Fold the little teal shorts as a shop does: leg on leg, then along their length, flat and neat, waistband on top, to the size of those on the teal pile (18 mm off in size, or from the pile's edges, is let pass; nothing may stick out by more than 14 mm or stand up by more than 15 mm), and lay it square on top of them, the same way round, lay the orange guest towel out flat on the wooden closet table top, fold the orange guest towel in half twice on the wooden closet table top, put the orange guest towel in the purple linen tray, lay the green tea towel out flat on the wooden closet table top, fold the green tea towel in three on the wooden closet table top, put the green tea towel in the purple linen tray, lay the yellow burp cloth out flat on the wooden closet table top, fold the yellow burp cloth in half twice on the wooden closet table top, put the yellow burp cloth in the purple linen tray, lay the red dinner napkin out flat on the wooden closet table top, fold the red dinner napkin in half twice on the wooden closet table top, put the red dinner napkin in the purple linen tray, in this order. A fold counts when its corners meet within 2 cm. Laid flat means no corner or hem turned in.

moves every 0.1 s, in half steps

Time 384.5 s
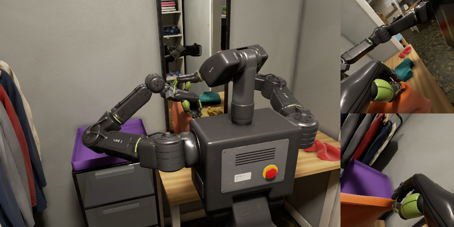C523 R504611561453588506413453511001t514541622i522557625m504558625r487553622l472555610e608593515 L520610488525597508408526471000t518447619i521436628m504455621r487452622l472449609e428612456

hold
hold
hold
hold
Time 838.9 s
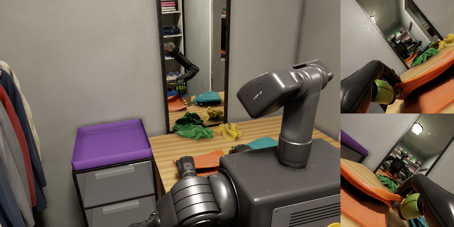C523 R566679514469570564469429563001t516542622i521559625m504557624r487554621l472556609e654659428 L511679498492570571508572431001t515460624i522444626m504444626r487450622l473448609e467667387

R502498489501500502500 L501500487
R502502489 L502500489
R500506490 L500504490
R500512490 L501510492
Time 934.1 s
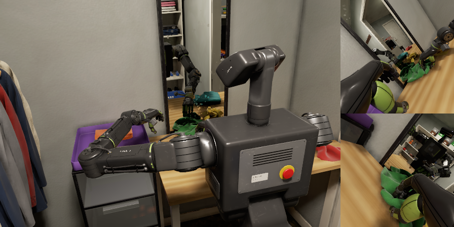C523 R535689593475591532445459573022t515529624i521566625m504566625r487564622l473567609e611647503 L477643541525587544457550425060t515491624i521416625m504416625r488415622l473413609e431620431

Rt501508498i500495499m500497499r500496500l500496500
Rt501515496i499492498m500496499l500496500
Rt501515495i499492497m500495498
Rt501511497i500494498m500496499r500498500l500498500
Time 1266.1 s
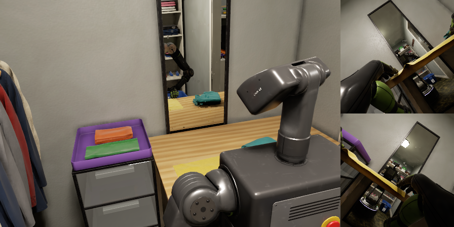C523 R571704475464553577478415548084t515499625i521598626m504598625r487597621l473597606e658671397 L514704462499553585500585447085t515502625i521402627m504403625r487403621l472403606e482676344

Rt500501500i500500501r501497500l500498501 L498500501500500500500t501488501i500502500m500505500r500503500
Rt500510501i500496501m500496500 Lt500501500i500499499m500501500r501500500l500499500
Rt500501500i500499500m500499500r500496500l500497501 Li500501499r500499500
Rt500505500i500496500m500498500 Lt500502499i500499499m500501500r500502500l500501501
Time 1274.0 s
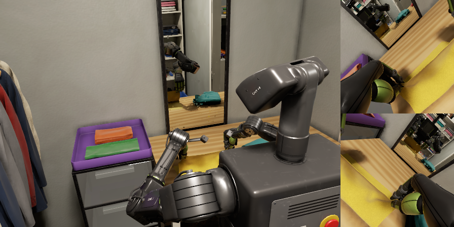C523 R561668518494599513458486590000t516543625i523552626m504551626r487547622l472549610e639644453 L506668505500599514502514401000t517450621i527448625m504453624r488453622l473451609e470653413

R492516536485500493500 L493516538484500499500
R492518533488500494500 L493520535486500501500
R492522530488500494500 L494524532486500501500
R494524529488500494500 L494526529487500499500
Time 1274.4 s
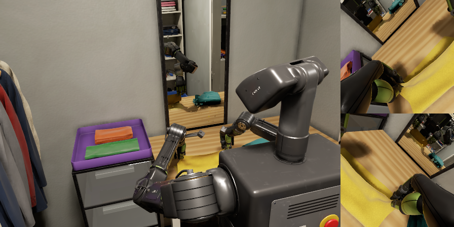C523 R560673526499600502457498590000t516543625i523552626m504551626r487547622l472549610e631641457 L504673513500600502502502400000t517450621i527448625m504453624r488453622l473451609e475648420

R494526529488500494500 L496528525488500501500
R496528525489500495500 L497528522488500501500
R497526520492500496500 L496524518490500500500
R497526517495500496500 L496524515493500500500
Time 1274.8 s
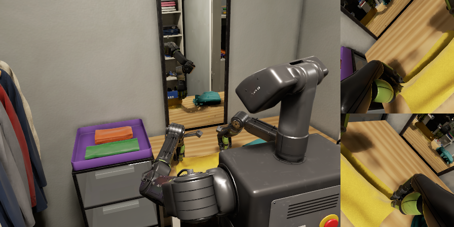C523 R559679531503600493457507590000t516543625i523552626m504551626r487547622l472549610e623639460 L503680518500600492501492400000t517450621i527448625m504453624r488453622l473451609e480645426

R496524515495500496500 L495524514496500501500
R497526512495502496500 L497526512496500501500
R497526510496502498500 L497524512494498499500
R499522506496500498500 L499518508496500501500
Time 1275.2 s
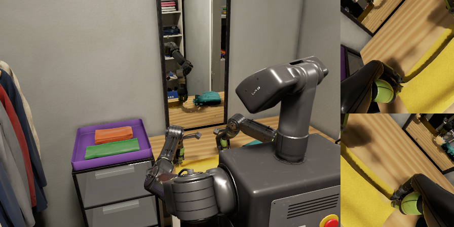C523 R558685534505599489458512590000t516543625i523552626m504551626r487547622l472549610e617638460 L502686521500599488502488401000t517450621i527448625m504453624r488453622l473451609e484643429

R500514503 L500514503497500500500
R500506500
L500500497500500500500
hold
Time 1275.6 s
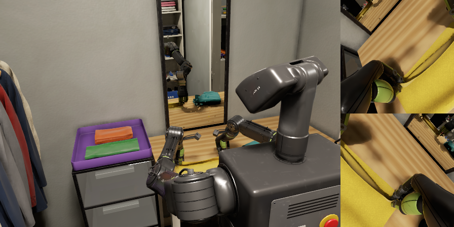C523 R558687535506599488458513590000t516543625i523552626m504551626r487547622l472549610e615638460 L502688522501599486502486401000t517450621i527448625m504453624r488453622l473451609e485642430

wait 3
L499498496
L498496494
hold
hold
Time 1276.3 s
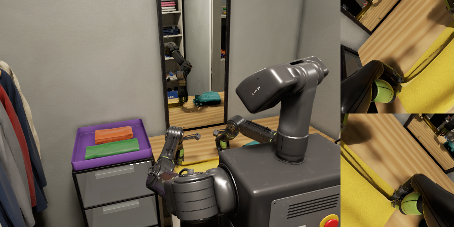C523 R558687535506599488458513590000t516543625i523552626m504551626r487547622l472549610e615638460 L502687521501599486502486401000t517450621i527448625m504453624r488453622l473451609e485642429

hold
R500498500 L500500497
R500500503 L500502500
R499504506 L500506503
R500506510 L498508504
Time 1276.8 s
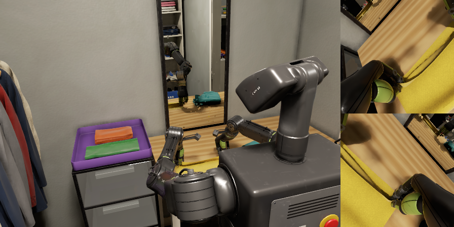C523 R558688536506599488458513590000t516543625i523552626m504551626r487547622l472549610e614638461 L502688522501599486501486401000t517450621i527448625m504453624r488453622l473451609e486642430

R499506513 L496508505
R498504511 L498506507
R499504508 L498504504
R498502507 L500502500
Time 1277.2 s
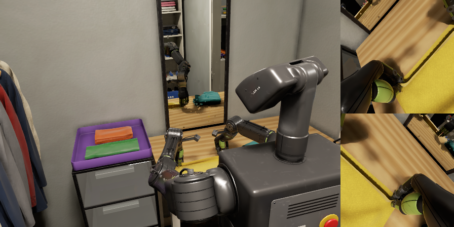C523 R557690539506599488458513590000t516543625i523552626m504551626r487547622l472549610e610636461 L502690523501599486502486401000t517450621i527448625m504453624r488453622l473451609e487641431

R498502501 L500500500
hold
hold
hold
R502498499t501516493i497489496m500495497r500501500 Lt502481489i493515493m501506497r500499500l500499501
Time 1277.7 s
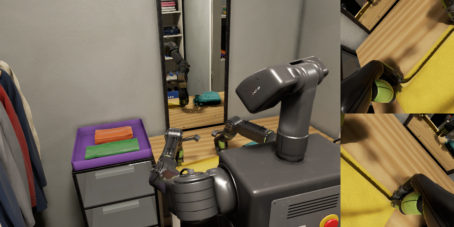C523 R557690540506599488458513590000t516543625i523552626m504551626r487547622l472549610e609635461 L502691524501599486502486401000t517450621i527448625m504453624r488453622l473451609e488641431

R500498500t500508496i498495498m500499498r500504500l500504500 L500498500t500494497i493508496m500499499r500494500l499495501
R498496504t500495499i499505499m500507499r500512500l499509500 L500498503t498510502i495497499m499490501r500490500l499490501
R498496504t500495500i499504499m500505500r500507500l500507500 L499498506t498515504i496495500m499489501r500490500l499490500
R496496505t500486500i498514500m500513500r501509499l500511500 L499498506t499524505i498490500m500487502r500489500l500488500
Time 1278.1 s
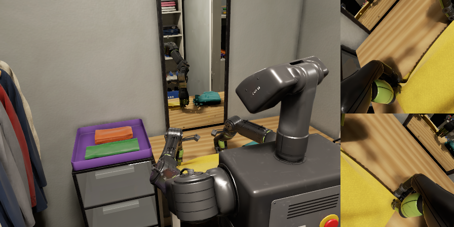C523 R557690541506599488458513590000t515540624i522555625m504555625r487556622l472556610e607634462 L501691525500599486502486401000t516455621i523442625m504446624r488444622l472442610e489640432

R495496504t500491500i499507499m500506500r500506500l501506500 L501496504t499521504i497493500m500487502r500493500l501494499
R497494502500500500500t500489500i500510500m500510500r500509500l500511500 L501494504t500513501i499491500m500489501r500491500l500493500
R497494502t500495500i500503500m500505500r500508500l500507500 L502494503t500503500i500497500m500495500r500495500l500495500
R497496502t500494500i500506500m500507500r500508500l500508500 L502496503t500502499i501496500m500496499r500494500l500493500
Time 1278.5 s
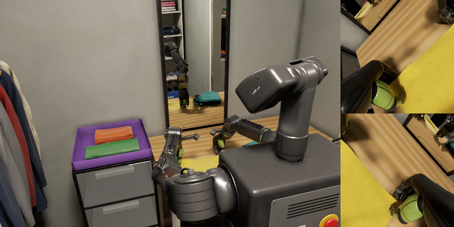C523 R556690542506599487458514590023t515528624i521566625m504566625r488564621l472567610e604632462 L501691526501599486501486401027t515475625i521433625m504432626r488434622l472433610e490638433

R498496501 L500496503m500498500r500496500
R498494501m500502500 L500494503
R498492501 L501492504
R498492501 L500492503
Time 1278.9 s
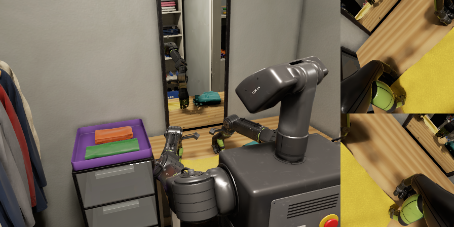C523 R555690543506599487458514590030t515525624i521569625m504569625r488569622l473571610e601630462 L501690528501599486501486401030t515476624i521431625m504430626r488430622l472428609e492636435

R498490501 L500490503
R498486501 L500488503
R500482500 L501484502
R502476499 L500476500
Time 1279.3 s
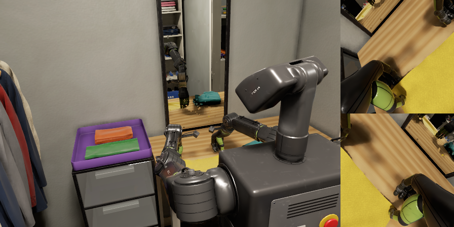C523 R555687545506599488458514590030t515525624i521569625m504569625r488570622l473571610e599627463 L501688529500599486502486401030t515476624i521431625m504430626r488430622l472428609e493633436

R500466497 L502464499
R500452497 L500454497
R500446497 L500450497
R500454497 L502456499
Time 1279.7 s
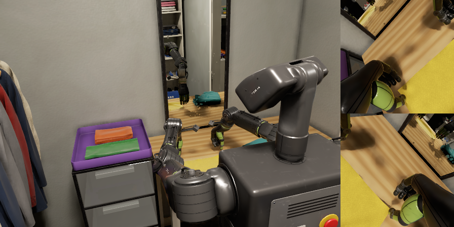C523 R554679545506599488458513590030t515524624i521569625m504569625r488570622l473571610e600625464 L501680530500599487502486401030t515476624i521431625m504430626r488430622l472428609e492631437

R501466494 L502466499
R501480494 L500480497
R502492496
hold
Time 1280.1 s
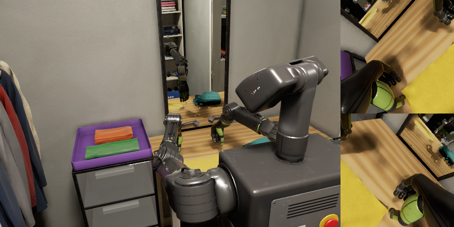C523 R554675545506599488458514590030t515524624i521569625m504569625r488570622l473571610e601624464 L501675530500599486502486401030t515476624i521431625m504430626r488430622l472428609e491629437

hold
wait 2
L501496494
R502498493
hold
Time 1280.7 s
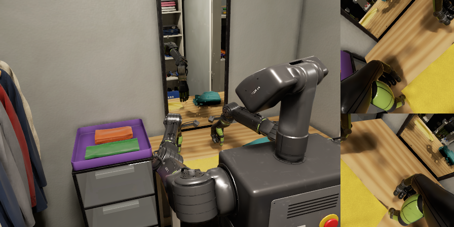C523 R554675545506599488458514590030t515524624i521569625m504569625r488570622l473571610e601624464 L501675530500599486502486401030t515476624i521431625m504430626r488430622l472428609e491629437

hold
hold
R501500487 L504500482501498502500
R501502477501502502500 L508502464503498500500
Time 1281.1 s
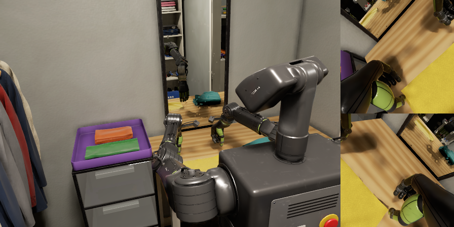C523 R554675545506599488458514590030t515524624i521569625m504569625r488570622l473571610e603625464 L502676529500599487502487401030t515476624i521431625m504430626r488430622l472428609e490631436

R504508468503506500500e540530498 L513508443504496499500
R506510464503506500500 L516510431504494499500e453562453
R506512461503506500500 L517514428506494501500e457554452
R506514461504506502500 L514516435504496499500
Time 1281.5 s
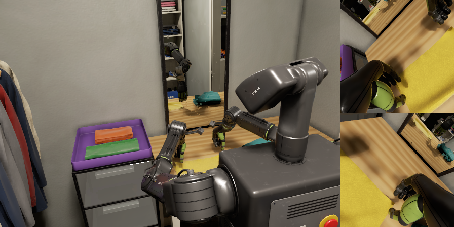C523 R555677538505599490462511592030t515524624i521569625m504569625r488570622l473571610e613632463 L505678516500600491506491401030t515476624i521431625m504430626r488430622l472428609e480645426

R502516466502506503500 L511516445504496499500
R503520470501506502500 L509518454504494499500
R502518476 L507518465503496500500
R503520478501502502500 L504518475503496500500
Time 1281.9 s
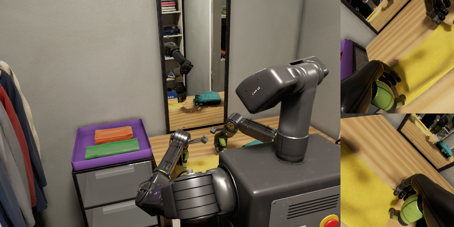C523 R556682532503600491465509593030t515524624i521569625m504569625r488570622l473571610e618638460 L507682506501600495509495401030t515476624i521431625m504430626r488430622l472428609e476652418

R503520480501502502500 L503518483
R504524482 L502520489500500500500
R504524485 L500522490
R504526485 L500520490
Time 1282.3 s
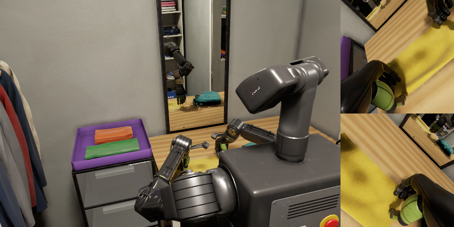C523 R556687528502600492466509594030t515524624i521569625m504569625r488570622l473571610e621642458 L507687504500600495510495401030t515476624i521431625m504430626r488430622l472428609e476655415

R502520486 L500516490
R502516489 L501514492
R501508494 L503508490
R500504497 L502502489
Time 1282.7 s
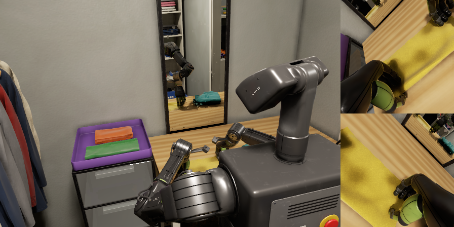C523 R557691526502600492466508594030t515524624i521569625m504569625r488570622l473571610e622644457 L507690502500600495510495401030t515476624i521431625m504430626r488430622l472428609e475657413

L502498489
L502498489
L502498489
L500498490
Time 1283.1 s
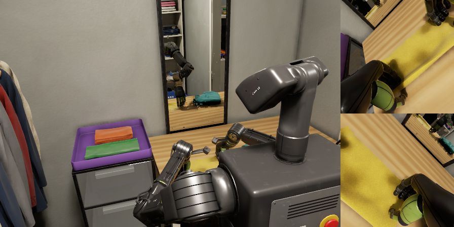C523 R557691526502600492466509594030t515524624i521569625m504569625r488570622l473571610e622644457 L508691500500600495510495401030t515476624i521431625m504430626r488430622l472428609e475658412

L500498490
L501498487
L501496487
L502496489
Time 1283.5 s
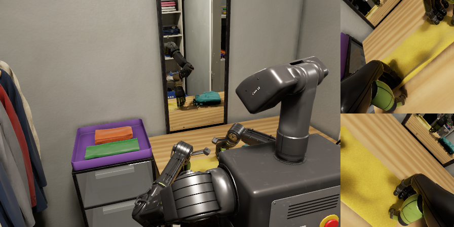C523 R557691526502600492466509594030t515524624i521569625m504569625r488570622l473571610e622644457 L508690498500600495510495401030t515476624i521431625m504430626r488430622l472428609e474658410

L502498489
L502498489
L501496492
L502496493
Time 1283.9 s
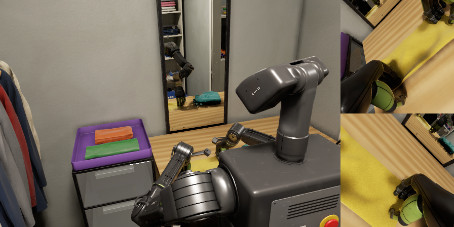C523 R557691526502600492466509594030t515524624i521569625m504569625r488570622l473571610e622644457 L508690496500600495510495401030t515476624i521431625m504430626r488430622l472428609e473659409

hold
L500498497
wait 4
R500498500 L500496500
hold
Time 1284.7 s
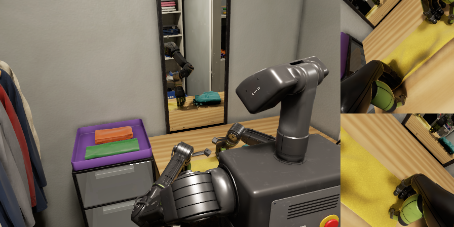C523 R557691527502600492466509594030t515524624i521569625m504569625r488570622l473571610e622644457 L508690496500600495510495401030t515476624i521431625m504430626r488430622l472428609e473659409

hold
hold
L502492499
L502486499
L500480500
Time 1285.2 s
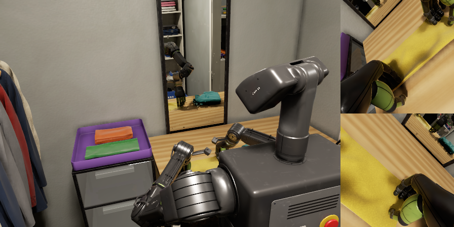C523 R557691527502600492466509594030t515524624i521569625m504569625r488570622l473571610e622644457 L508689496500600495510495401030t515476624i521431625m504430626r488430622l472428609e473658409

R502498499 L500480500
L500484503
L499492508
L497498517
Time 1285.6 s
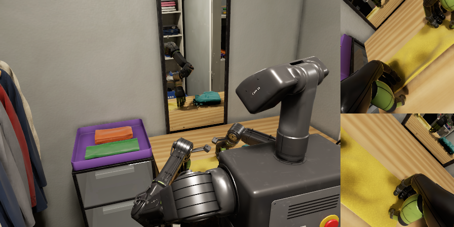C523 R557691527502600492466509594030t515524624i521569625m504569625r488570622l473571610e622644457 L508686497500600495510495401030t515476624i521431625m504430626r488430622l472428609e473657411

L498500521
L500502517
L500504507
Rm500501501 L498508501
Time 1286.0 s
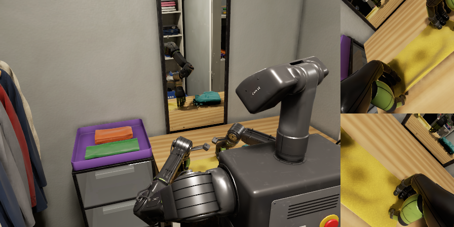C523 R557691527502600492466509594030t515524624i521569625m504569625r488570622l473571610e622644457 L507687501500600495510495401030t515476624i521431625m504430626r488430622l472428609e475656413

L499514498
L500516497
Rm501501500 L502514496
L502508496
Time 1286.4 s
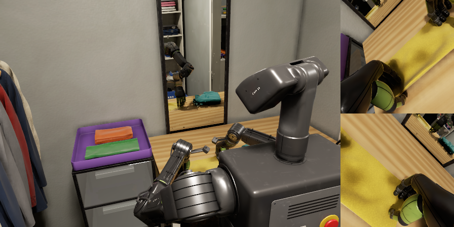C523 R557691527502600492466509594030t515524624i521569625m504569625r488570622l473571610e622644457 L507690501500600495510495401030t515476624i521431625m504430626r488430622l472428609e475657412

hold
L501498494
L500498490
Rm499501501 L501498487
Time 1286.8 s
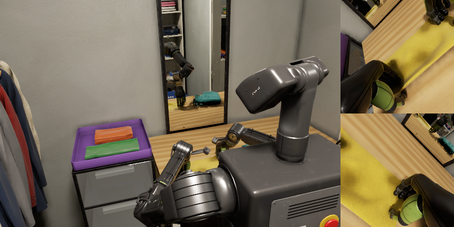C523 R557691527502600492466509594030t515524624i521569625m505569625r488570622l473571610e622644457 L508691500500600495510495401030t515476624i521431625m504430626r488430622l472428609e475658411

L502496486
L502498486
L502498486
L502498489
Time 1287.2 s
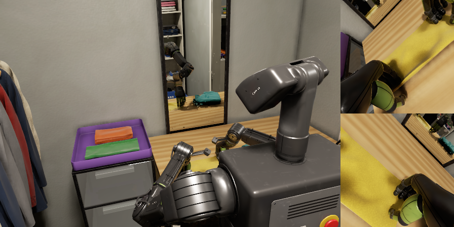C523 R557691527502600492466508594030t515524624i521569625m504569626r488570622l473571610e622644457 L508691497500600495510495401030t515476624i521431625m504430626r488430622l472428609e474659410

Rm500502500 L501498492
L501498494
hold
hold
L499494498
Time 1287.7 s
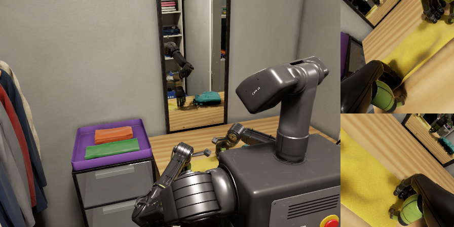C523 R557691527502600492466509594030t515524624i521569625m504570625r488570622l473571610e622644457 L508691496500600495510495401030t515476624i521431625m504430626r488430622l472428609e474659409

L499486498
L500478500
L500468500
L500464500
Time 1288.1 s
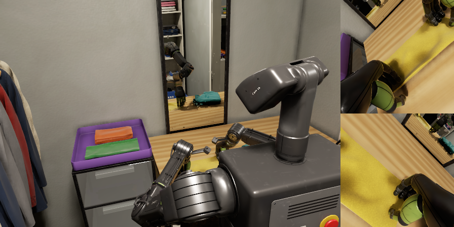C523 R557691527502600492466509594030t515524624i521569625m504570625r488570622l473571610e622644457 L508687497500600495510495401030t515476624i521431625m504430626r488430622l472428609e473658410

Rm500501500 L500466500
L500472500
Rm500500501 L502482499
hold
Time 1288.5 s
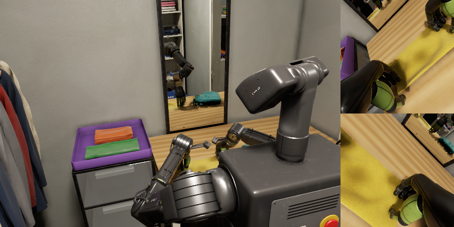C523 R557691527502600492466509594030t515524624i521569625m504570625r488570622l473571610e622644457 L508682497500600495510495401030t515476624i521431625m504430626r488430622l472428609e473656412

hold
hold
R500490497 L506494505500498500500t500502501i500497500m500498500r500498500l500497500
R500482497502500499500 L513490511t500506501i500494500m500494500r500494500l500494500
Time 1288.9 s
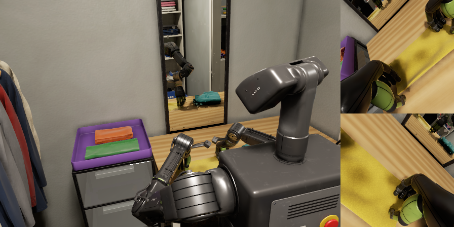C523 R557690527503600492466509594030t515524624i521569625m504570626r488570622l473571610e622644457 L509681498501600495511495401033t515477624i521429625m504429626r488429622l472427609e474656413

R502472499503500500500 L521486519503496500500t500507500i500493500m500493500r500493500l500493500
R503466498503500500500m500500499 L526486526503494500500t500504500i500496500m500496500r500496500l500496500
R504464495503500500500 L530490528503494500500t500508500i500493500m500493500r500493500l500494500
R505466494504500502500t500498500i500502500m500502499r500502500l500502500 L528492529504494502500t500505500i500496500m500496500r500496500
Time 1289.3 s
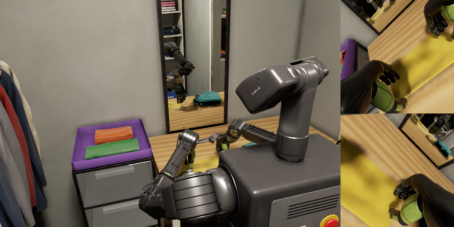C523 R557684526502600494466506594030t515524624i521569625m504570625r488570622l473572610e623643458 L514679504500600497515497401049t515485625i521421625m504421626r487421622l472419609e479654418

R505470494508500504500m500502500 L531496529506494501500t500509500i500491500m500491500r500491500l501494500e527486527
R507472490515498507500t500495500i500505500m500505500r500506500l500506500 L534498530504494499500t500504500i500496500m500496500r500496500l500496500
R515476479523496508500 L534500530503496500500t500507500i500492500m500492500r500492500l500495500
R522476466527496510500t500494500i500506500m500506500r500506500l500506500 L534504530503496500500i500496500m500496500r500496500l500496500
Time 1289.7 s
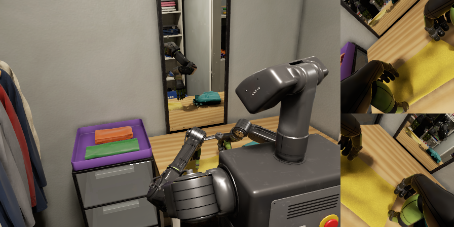C523 R559679524497600508464492593040t515520624i521574625m504575625r487575622l473577610e630644456 L521679511500600499518499402064t515492625i521413626m504413626r487413622l473412609e486652423

R533480454529496513500t500495500i500505500m500505500r500504500l500504500 L534506530503496500500t500507500i500493500m500493500r500493500l500495499
R541482448529496513500t500494500i500505500m500505500r500505500l500505500e586520452 L535510531t500506500i500495500m500495500r500495500l500494498
R546486441529496513500t500494500i500505500m500505500r500505500l500505499e589516445 L538514532503498500500t500506500i500494500m500494500r500494500l500494498
R546488437528494512500t500495500i500505500m500505500r500505500l500505499 L537520530503496500500t501506500i500495500m500495500r500495500l500494498
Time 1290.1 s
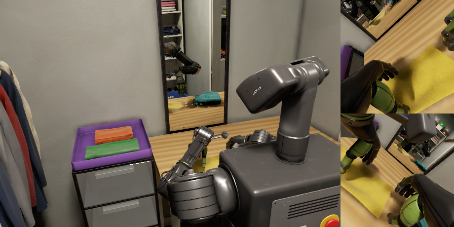C523 R568675514487595529464468588053t515513624i521581625m504581625r487581622l473584609e649649445 L529683518500600500521500402078t514500625i521406626m504407626r487406622l473406607e494649428

R539490444523496508500t500496500i500504500m500504500r500504500l500504500 L529520523503496500500
R529492459516498505500 L521514515e521488512
R513496478508498504500 L509508506e506490508
R501498492
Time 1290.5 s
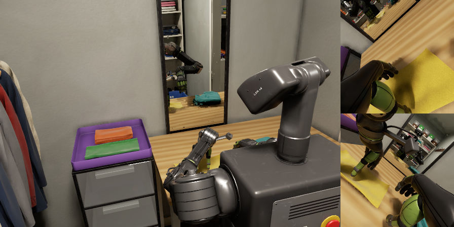C523 R573673507482591539463457583059t515510624i521584625m504584625r487584622l473587609e660651436 L533686521499600501522501402084t515503625i521404626m504404626r487404622l473402606e500647430

hold
hold
hold
hold
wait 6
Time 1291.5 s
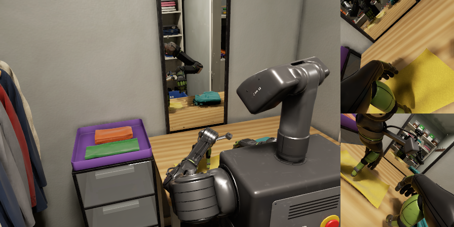C523 R573674507483591538463458583059t515510624i521584625m504584625r487584622l473587609e660651436 L533686521500600501522501402084t515503625i521404626m504404626r487404622l473402606e499647430

R509498491503500500500t500498500i500502500m500501500r500502500l500501500 L499504498
R519496486506500501500t500496500i500504500m500504500r500504500l500504499 L499510498
R532498479508500504500 L500516497
R534496475511500505500t500495500i500504500m500505500r500504500l500503499 L498518497
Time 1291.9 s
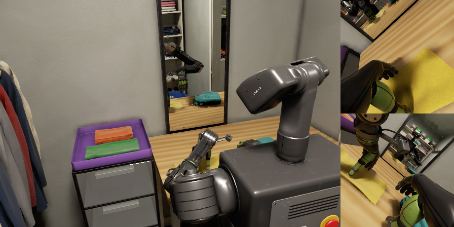C523 R578673504481589542464454581066t514507624i521587625m504588625r487588622l473590609e664650432 L533689521499600501522501402084t515503625i521404626m504404626r487404622l473402606e500647430

R533498474511500505500i500503500r500503500l500502499 L498516497
R528498477511500505500t501495500i500504500m500504500r500504500l500503499 L499514498e498498501
R521500482510500503500i500504500m500503500r500504500 L499512498e498496501
R515500487510500503500t500496500i500504500m500504500r500504500l500504499 L499508498e500498500
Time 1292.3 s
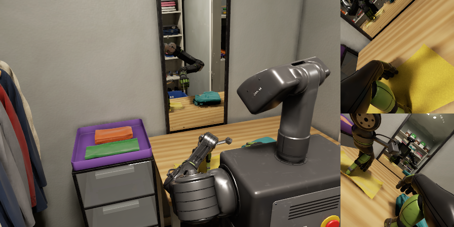C523 R584673500478584549466446577076t515502624i521592625m504592625r487593622l472594607e671649424 L533692521500600501522501402084t515503625i521404626m504404626r487404622l473402606e500648430

R510500490510500503500 L499506498
R504502492507500502500 Lt500498500i500501500r500505500l500505502
R499500496504500502500 L499504496500502500500t500492501i499504501m500501500
L499504496500504500500t500489502i499505501m500502500
